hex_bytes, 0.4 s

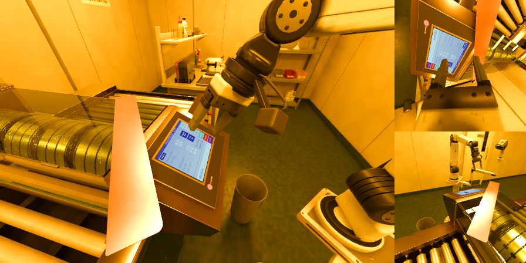R 18 159 227, -49 87 0, -82 -46 -35, 48. Camera 1461, 0 60 80, 100 0 0

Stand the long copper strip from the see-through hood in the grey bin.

9358E0A3D4C06C793B4B4
